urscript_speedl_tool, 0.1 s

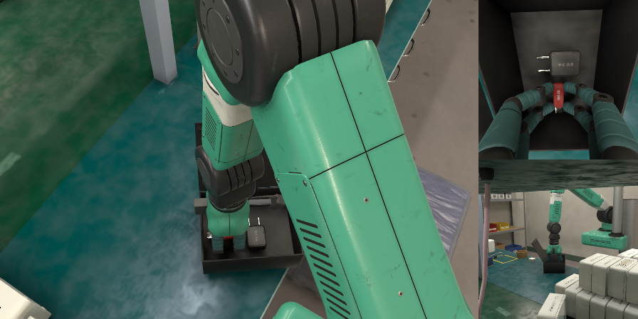R 6 738 288, 0 100 0, 8 0 -100, 13, tips 18 -13 146, 18 16 146, -18 15 146, -18 -14 146. Camera 765, 3 86 52, 100 -4 0

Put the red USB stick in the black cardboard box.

speedl(in_tool([0.000, 0.001, 0.016, 0.00, 0.00, 0.00]), a=5)
rq_move(255)
set_thumb([0.000, 0.000, 0.000])
set_index([0.000, 0.000, 0.000])
set_middle([0.000, 0.000, 0.000])
set_ring([0.000, 0.000, 0.000])
